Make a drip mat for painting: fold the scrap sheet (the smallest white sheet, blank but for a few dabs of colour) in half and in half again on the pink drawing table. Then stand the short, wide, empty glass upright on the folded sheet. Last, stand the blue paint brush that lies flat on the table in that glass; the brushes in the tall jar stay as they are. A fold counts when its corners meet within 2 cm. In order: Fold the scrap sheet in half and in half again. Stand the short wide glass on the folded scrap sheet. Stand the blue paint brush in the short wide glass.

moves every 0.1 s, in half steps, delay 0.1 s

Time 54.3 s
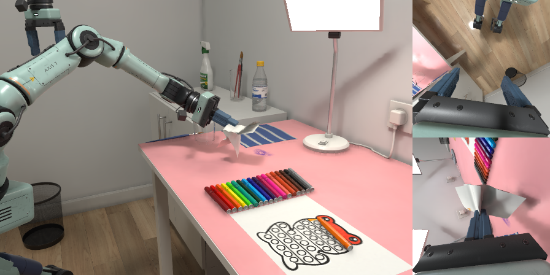C518 R524574509583540461463591517002e421512498 L383520534500600500407500538094e315474503

hold
R501506499495502487500
R501512496488502475500
R503516494483500463500
R501516496481500458500
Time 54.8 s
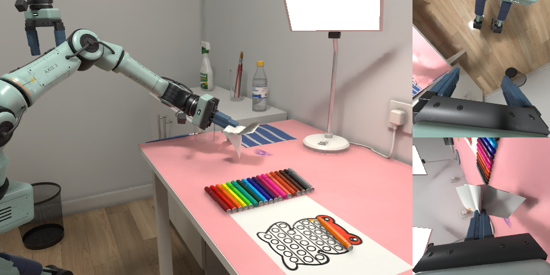C518 R524575508586530459472595513002e419517501 L383520534500600500407500538094e315474503

R498520496483498460500
R491526498484500464500
R479530502488500475500
R466532507
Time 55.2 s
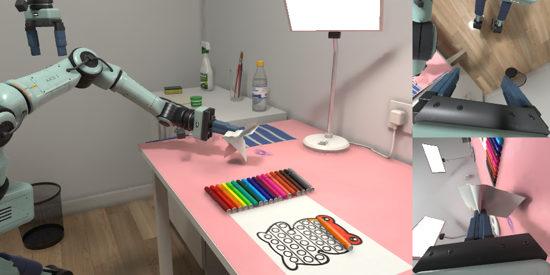C518 R523579508590509457492600504002e415530507 L383520534500600500407500538094e315474503

R451526518498500496500
R440520524502500504500
R435512527503500508500
R437508527505500510500
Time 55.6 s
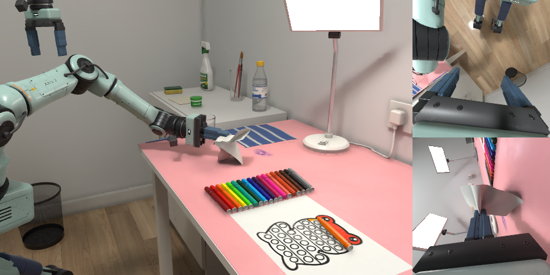C518 R515582511590509458492600504002e409531510 L383520534500600500407500538094e315474503

R454506520
hold
hold
hold
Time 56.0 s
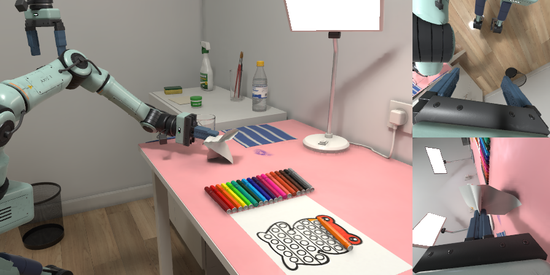C518 R510583513590512458489599505002e406528510 L383520534500600500407500538094e315474503

hold
R504490498485498505500
R508482497471496511500
R513476495457494517500
R514478494449494521500
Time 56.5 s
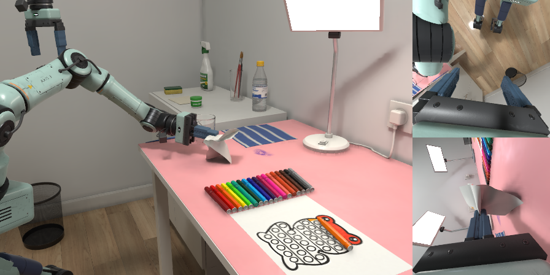C518 R510581513590511458486599497002e407527510 L383520534500600500407500538094e315474503

R515484492446494524500
R515492492444494525500
R515496492446494524500
R515498492453494522500
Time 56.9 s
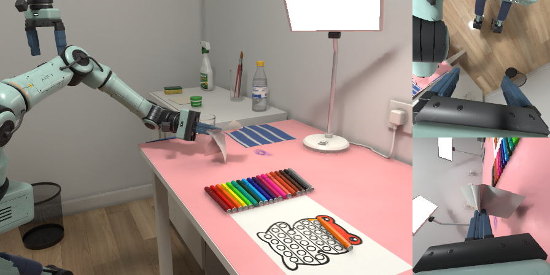C518 R512579512590511458474591469002e409525509 L383520534500600500407500538094e315474503

R511498494465496514500
R507500498
hold
hold
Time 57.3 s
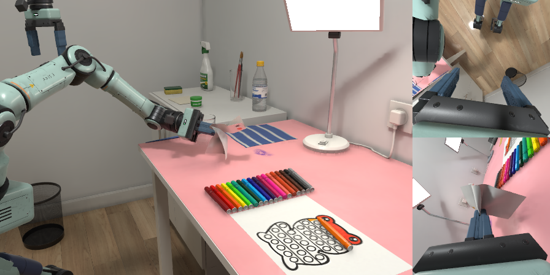C518 R514579511590510458468582452002e410525508 L383520534500600500407500538094e315474503

hold
hold
R499502499
R493514502
R487526505500500503500
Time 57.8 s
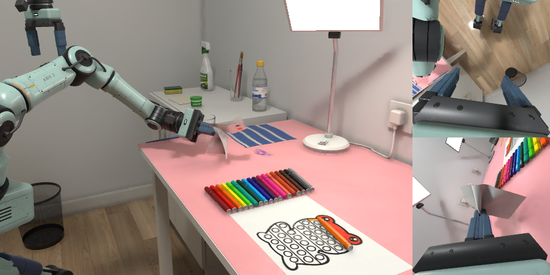C518 R514579511590510457468582452002e410526508 L383520534500600500407500538094e315474503

R475532512502500504500
R463532517503500508500
R451528523508500512500
R444526525511500515500
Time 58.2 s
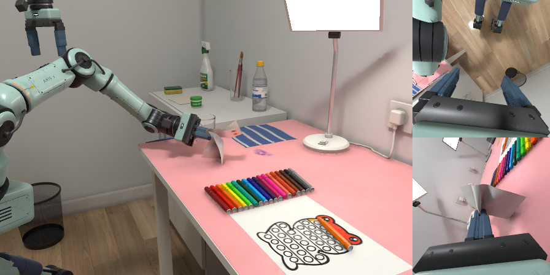C518 R509584514590514458465581453002e408527509 L383520534500600500407500538094e315474503

R445524528516500521500
R447524525517502523500
R463518517514502518500
R478512509
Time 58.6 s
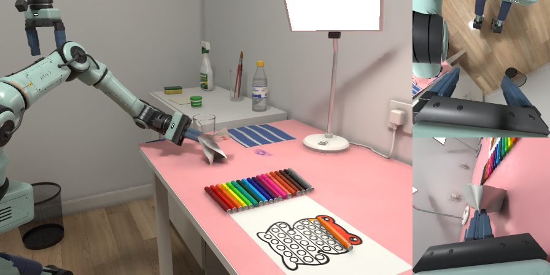C518 R501587518587526459457581460002e406521508 L383520534500600500407500538094e315474503

R492506503503500506500
hold
hold
hold
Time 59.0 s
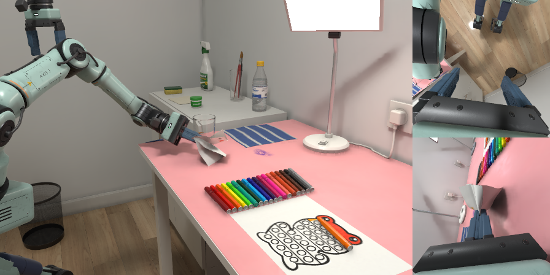C518 R500588518587529459455580461002e406520508 L383520534500600500407500538094e315474503

R492508503517506505500
R485516508536512511500
R476522511553518516500
R475524512560524520500
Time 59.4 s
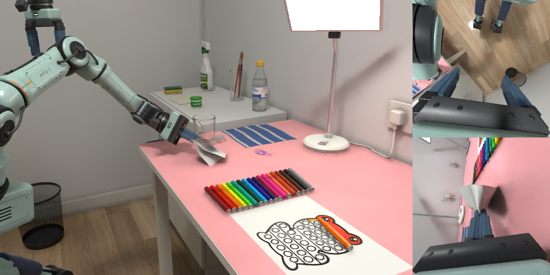C518 R498590519583538460450583475002e407517507 L383520534500600500407500538094e315474503

R475524512563528520500
R476524511563530520500
R479522511560532520500
R481520509555528520500
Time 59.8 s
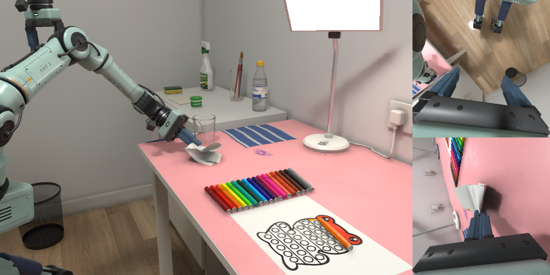C518 R494594521572559465440580511002e411510502 L383520534500600500407500538094e315474503

R488512508539520514500
R492506503522512509500
hold
hold
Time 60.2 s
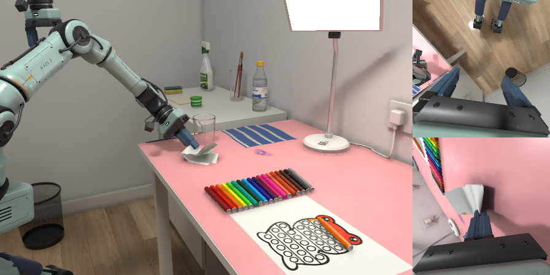C518 R493595521565569469437572529002e414507499 L383520534500600500407500538094e315474503

hold
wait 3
R499506501509500517500
R496512502516500533500
R496514502524500551500
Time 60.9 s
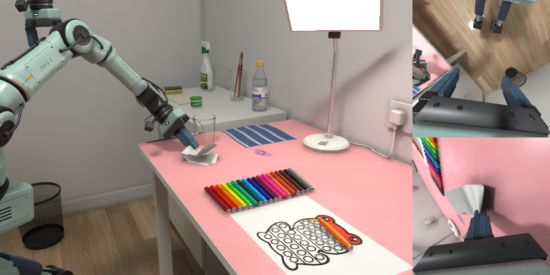C518 R493596522563572470435570530002e416506497 L383520534500600500407500538094e315474503

R494514503528500558500
R493512505531500564500
R493510505531500564500
R496506504533500565500
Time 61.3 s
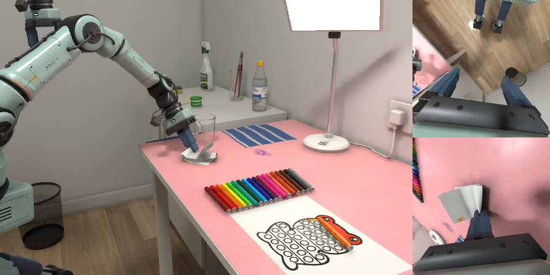C518 R491598522538591481418542539002e429503486 L383520534500600500407500538094e315474503

R496504504531500564500
R499508504526498551500
R497512503520498537500
R499514501512498522500
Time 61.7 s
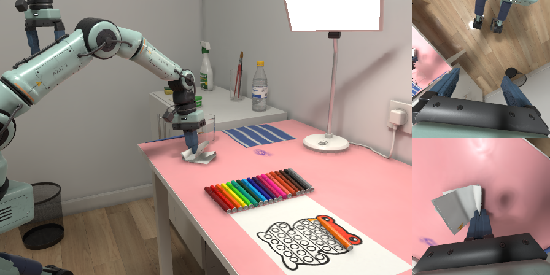C518 R491599522507600496410508543002e439507478 L383520534500600500407500538094e315474503

R499510501506500511510
hold
R496506502500500503524
R492502503500500500500
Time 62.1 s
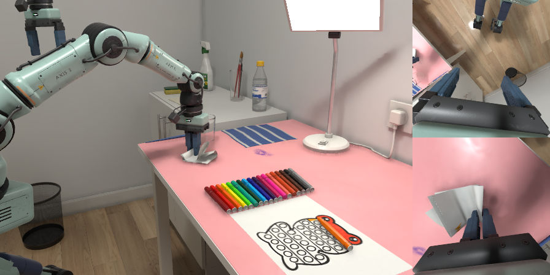C518 R491600523500600500409500542025e441509477 L383520534500600500407500538094e315474503

R487498505500500500507
R485484505
R487466505
R493442502
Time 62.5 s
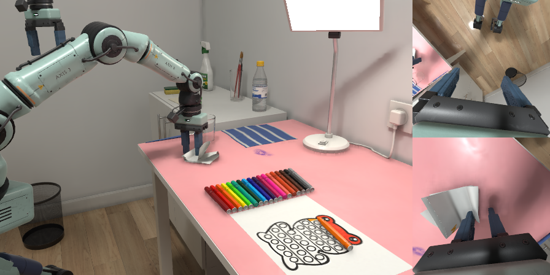C518 R489599523500600500409500542033e440507476 L383520534500600500407500538094e315474503

R500424500
R504418498
R506426497
R506448497
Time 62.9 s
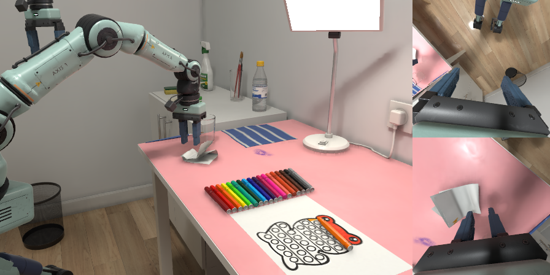C518 R489588523500600500409500542033e438502474 L383520534500600500407500538094e315474503

hold
hold
hold
hold
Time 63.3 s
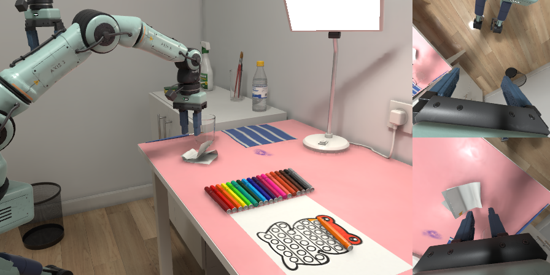C518 R489583523500600500409500542033e438501474 L383520534500600500407500538094e315474503

R512518492
R522536485
R530554479
R530562482
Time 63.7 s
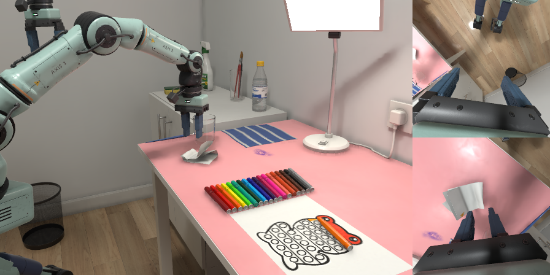C518 R492587521500600500409500542033e439504474 L383520534500600500407500538094e315474503

R523560486
R515558492
R510554495
R506550497
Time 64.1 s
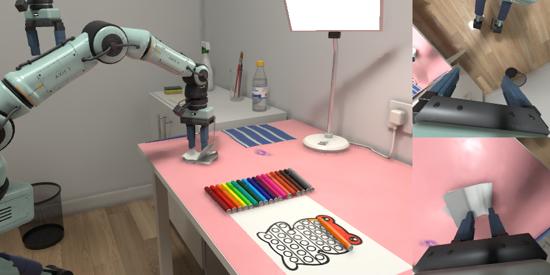C518 R495596520500600500409500542033e442509475 L383520534500600500407500538094e315474503

R504536498
R501518499500500500503
R501486499
R497464497500500500504
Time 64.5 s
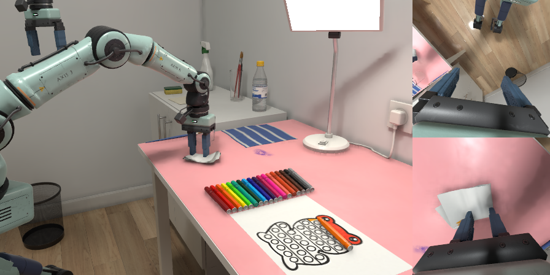C518 R495600519500600500409500542036e443511475 L382520534500600500407500538094e315474503

R491444486
R482438472
R471460455
R466488445
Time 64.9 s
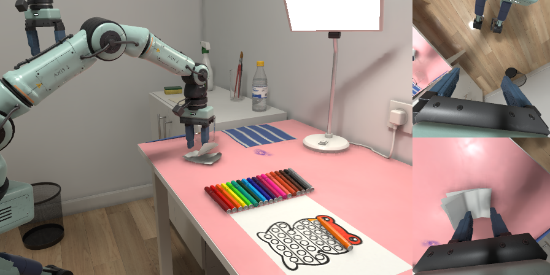C518 R493592516500600501409500542040e441503472 L383520534500600500407500538094e315474503

R472520453
R483540468499500501503
R494552483499500501503
R500554494
